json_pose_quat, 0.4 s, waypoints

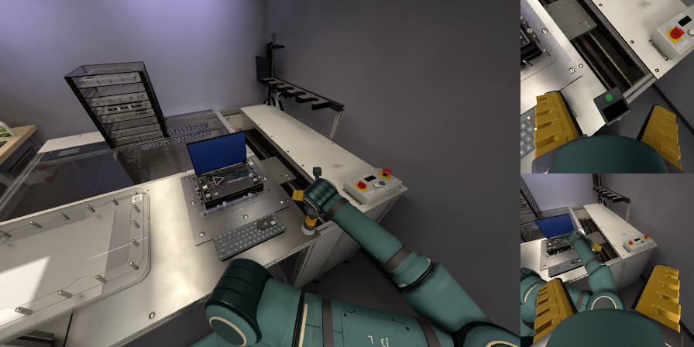R 337 -56 483, 38 83 -41, 93 -36 12, 87. L 408 364 186, 43 44 -79, 71 -70 0, 87. Camera 48 76 676, 34 68 -65, 90 -45 0
{"right": {"position": [0.337, -0.056, 0.483], "rotation": [0.263, -0.676, -0.500, -0.473], "gripper": 0.087}, "left": {"position": [0.408, 0.364, 0.186], "rotation": [0.125, -0.873, -0.363, -0.301], "gripper": 0.087}}

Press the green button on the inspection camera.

{"right": {"position": [0.338, -0.056, 0.483]}, "left": {"position": [0.413, 0.356, 0.183], "rotation": [0.078, -0.919, -0.222, -0.316]}}
